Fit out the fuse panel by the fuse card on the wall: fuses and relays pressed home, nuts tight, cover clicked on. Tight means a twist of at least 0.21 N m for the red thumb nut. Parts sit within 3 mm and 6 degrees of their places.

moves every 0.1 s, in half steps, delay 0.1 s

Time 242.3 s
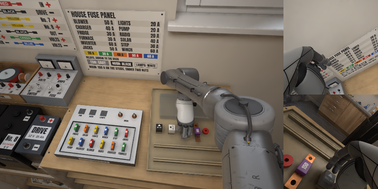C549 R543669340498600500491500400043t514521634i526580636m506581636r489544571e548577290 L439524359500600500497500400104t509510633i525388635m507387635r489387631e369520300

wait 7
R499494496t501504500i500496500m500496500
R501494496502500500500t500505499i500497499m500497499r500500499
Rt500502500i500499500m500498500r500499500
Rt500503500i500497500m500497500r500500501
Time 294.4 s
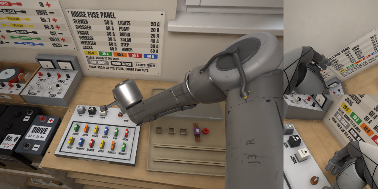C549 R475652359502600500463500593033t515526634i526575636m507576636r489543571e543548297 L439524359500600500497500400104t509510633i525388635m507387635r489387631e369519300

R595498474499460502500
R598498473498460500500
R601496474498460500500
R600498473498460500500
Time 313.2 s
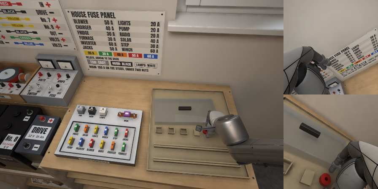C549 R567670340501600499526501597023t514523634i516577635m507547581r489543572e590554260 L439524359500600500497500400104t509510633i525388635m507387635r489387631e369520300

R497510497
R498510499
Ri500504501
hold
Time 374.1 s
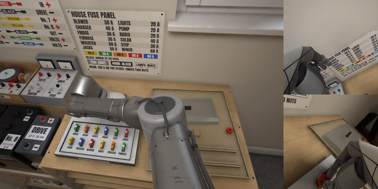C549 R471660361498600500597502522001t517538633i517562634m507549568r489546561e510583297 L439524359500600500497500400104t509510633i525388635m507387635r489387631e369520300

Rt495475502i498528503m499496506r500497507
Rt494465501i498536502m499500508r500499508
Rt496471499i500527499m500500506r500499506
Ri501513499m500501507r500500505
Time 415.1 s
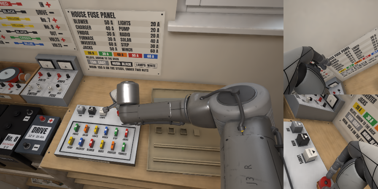C549 R468660363500600497455503589011t515527633i518559634m507548567r489547560e546571293 L439524359500600500497500400104t509510633i525388635m507387635r489387631e369520300

Rt499501500
Rt499501500
Rt499500500
Rt499500500
Rt499500500
Rt499500500
Rt499500500
Rt499500500
Rt499500500
Rt499500500
Rt499500500
Rt499501500
Rt499501500
Rt499500500
Rt499500500
Rt499500500
Rt499500499
Rt499500499
Rt499500500
Rt498500500
Rt498500500
Rt499500500
Rt499500500
Rt499500500
Rt499500500
Rt499501500
Rt499501500
Rt499500500
Rt499500500
Rt498500500
Rt499500500
Rt499500500
Rt499500500
Rt499500500
Rt499500500
Rt499500500
Rt499500500
Rt499500500
Rt499501500
Rt499501500
Rt499500500
Rt499500500
Rt499500500
Rt499500500
Rt499500499
Rt499500499
Rt499500500
Rt498500500
Rt498500500
Rt499500500
Rt499500500
Rt499500500
Rt499500500
Rt499501500
Rt499501500
Rt499500500
Rt499500500
Rt498500500
Rt499500500
Rt499500500
Rt499500500
Rt499500500
Rt499500500
Rt499500500
Rt499500500
Rt499500500
Rt499501500
Rt499501500
Rt499500500
Rt499500500
Rt499500500
Rt499500499
Rt499500499
Rt499500500
Rt498500500
Rt498500500
Rt499500500
Rt499500500
Rt499500500
Rt499500500
Rt499500500
Rt499501500
Rt499501500
Rt499500500
Rt499500500
Rt498500500
Rt499500500
Rt499500500
Rt499500500
Rt499500500
Rt499500500
Rt499500500
Rt499500500
Rt499500500
Rt499501500
Rt499501500
Rt499500500
Rt499500500
Rt499500499
Rt499500499
Rt499500500
Rt498500500
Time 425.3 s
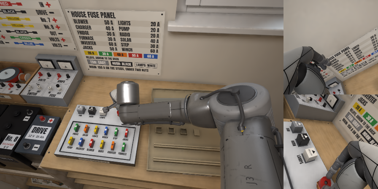C549 R468660363500600497455503589010t515528633i518559634m507548567r489547560e546571293 L439524359500600500497500400104t509510633i525388635m507387635r489387631e369520300

Rt498500500
Rt499500500
Rt499500500
Rt499500500
Rt499500500
Rt499500500
Rt499500500
Rt499501500
Rt499501500
Rt499501500
Rt499500500
Rt498500500
Rt498500500
Rt498500500
Rt499500500
Rt499500500
Rt499500500
Rt499500500
Rt499500500
Rt499500500
R500496494502500500500t498500499i501492497
R500494492504504499500t499500500i500499499m500499503r500498503
R501494489505508497500t500502501i499508501m499499507r500497507
R501496487t500499501i498519502m499499511r500499508
R501500489502502500500t499497501i498519502r500498507
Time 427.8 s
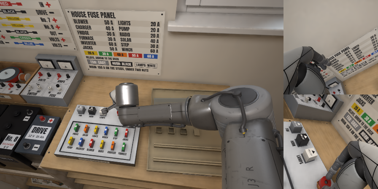C549 R469660362501600499457501590009t515528633i518558633m507547570r489545563e547572292 L439524359500600500497500400104t509510633i525388635m507387635r489387631e369520300

Rm500500505r500499505
R500502498m500500502
R500506498
R499510496m500500501
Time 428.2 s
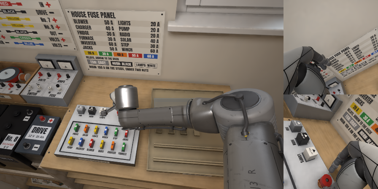C549 R469660361501600500458500591021t514525634i516577635m507547579r489543571e548574292 L439524359500600500497500400104t509510633i525388635m507387635r489387631e369520300

R501512496
R501510498
Ri500499500
R500500498
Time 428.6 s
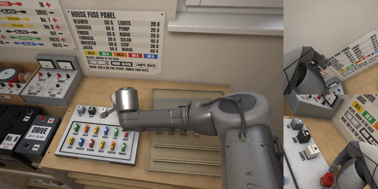C549 R469663361501600500458500591021t514524634i516577635m507547580r489543571e548576291 L439524359500600500497500400104t509510633i525388635m507387635r489387631e369520300

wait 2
Rt500502500i500498500
Rt501505500i500495500
hold
Rt501504500i500495500
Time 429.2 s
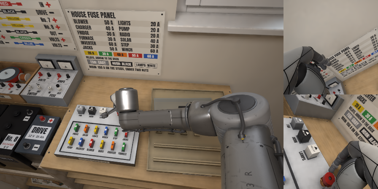C549 R469663361501600500458500591018t515526634i516575635m507547580r489543571e548576291 L439524359500600500497500400104t509510633i525388635m507387635r489387631e369520300

Rt501504500i500495500
Ri500499500
Rt501504500
Rt500502500i500495499
Rt500506498i501489497m500500498r500500498
Rt501511497i502484496m500500496r500500497
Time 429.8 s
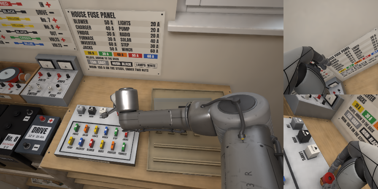C549 R469663361501600500458500591012t515531634i516572636m507547580r489543571e548576291 L439524359500600500497500400104t509510633i525388635m507387635r489387631e369520300

Rt501511497r500500497
Rt501511497m500500497r500500497
Rt501512496m500500497r500500497
Rt501512497m500500497r500500497
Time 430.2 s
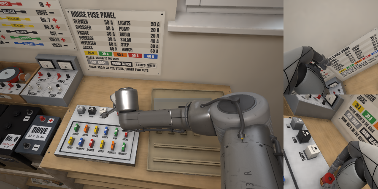C549 R469663361501600500458500591010t516532634i516570636m507547576r489544567e548576291 L439524359500600500497500400104t509510633i525388635m507387635r489387631e369520300

Rt501511497m500500497r500500497
R501498498500510500500t501511497m500500497r500501497
R501500498500538500500t501511497m500500497r500501497
R500500498500564500500t501511497m500500497r500501497
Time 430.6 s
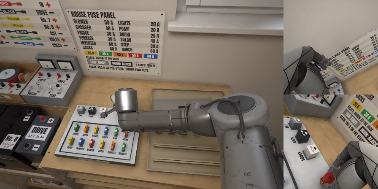C549 R469663361501600500464500593010t516532634i517570636m507547572r489544563e547576291 L439524359500600500497500400104t509510633i525388635m507387635r489387631e369520300

R499502496500574500500t501511497m500500497r500501498
R499502496500576498500t501511497m500501498
R500502498500576498500t501511497m500501498r500502499
R501502496500578498500t501511497m500501499
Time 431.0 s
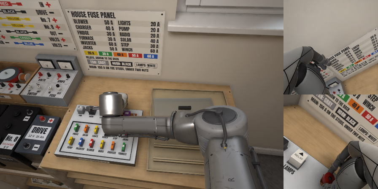C549 R469663362500600499516501599011t516532634i517570636m507548569r489545561e541585290 L439524359500600500497500400104t509510633i525388635m507387635r489387631e369520300

R501502496500578498500t501511497
R501502496500568498500t501511497
R500502494501538498500t501512497
Rt501512497
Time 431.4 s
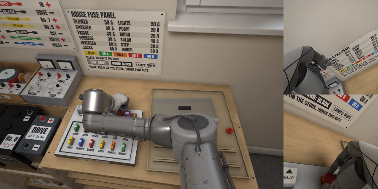C549 R469663362500600499562501579011t516532634i517570636m507548568r489547560e527593291 L439524359500600500497500400104t509510633i525388635m507387635r489387631e369520300

R501502496500502498500t501511497
Rt501511497
Rt501511497
R501498498500500500500t501511497
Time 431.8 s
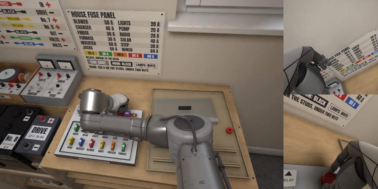C549 R469663362501600499563500577011t516532634i517570636m507548568r489547560e525593291 L439524359500600500497500400104t509510633i525388635m507387635r489387631e369520300

Rt501511497
Rt501511497
Rt501512497
R501498498t501512497
Rt501512497
Rt501512497
Rt501512497
Rt500510498i501489497
Rt500504499i500495499
Rt500500499i500501500
Rt500499500
Ri500501500
Rt500499500i500501500
Rt500498500i500502500
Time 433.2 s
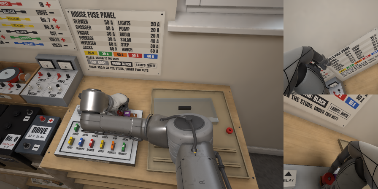C549 R469663362501600499563500577015t515529634i516572636m507548568r489547560e525593291 L439524359500600500497500400104t509510633i525388635m507387635r489387631e369520300

Rt499497500i500503500
Rt500498500m500500501
Rm500499506r500498505
R500498498500498500500m500498508r500497507
R499500496500466500500m500498508r500497507
R501502496500428500500m500500505r500499506
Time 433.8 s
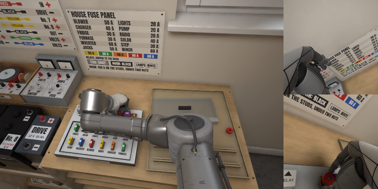C549 R469663362501600499563500578017t515527634i516575636m507547573r489545564e525593291 L439524359500600500497500400104t509510633i525388635m507387635r489387631e369520300

R503502495500404500500m499501504e583466493
R503498495500398502500m500500502r500500503
R503496497499398502500m500500502
R501498498499400502500e552448501
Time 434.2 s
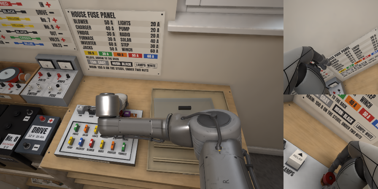C549 R469664361502600500507500600017t515527634i516575636m507547579r489544570e540587290 L439524359500600500497500400104t509510633i525388635m507387635r489387631e369520300

R500496498500432502500
R501496498501472504500
hold
hold
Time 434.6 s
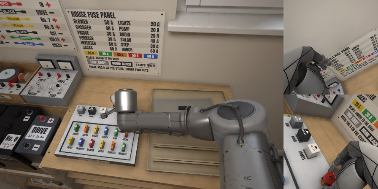C549 R469664361502600500459500591017t515527634i516575636m507547580r489543571e548580290 L439524359500600500497500400104t509510633i525388635m507387635r489387631e369520300

R501494498500500500500
R501492498i500497500
R500494498t501504501i500494500
Ri500494500
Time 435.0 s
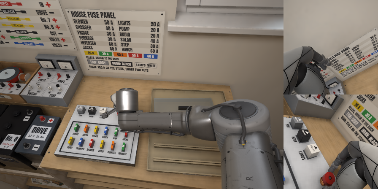C549 R469663361501600500459500591017t515527634i516575636m507547580r489543571e548579290 L439524359500600500497500400104t509510633i525388635m507387635r489387631e369520300

Ri500498499
Rt501505500i500499499
Rt501506500
R499498496500506500500t500501500
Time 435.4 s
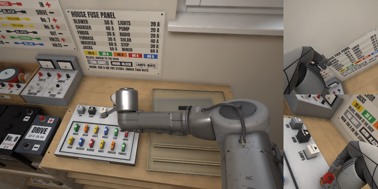C549 R469663361501600500459500591011t515532635i516572635m507547580r489543571e548579290 L439524359500600500497500400104t509510633i525388635m507387635r489387631e369520300

R500498498500540500500t500505498i500494499r500500499
R500500498500578500500t501509497i502489498m500500497r500500497e459544500
R498500499500598500500t501513496i502486497
R498500499501602498500t501512496i502487496m500500496r500500497
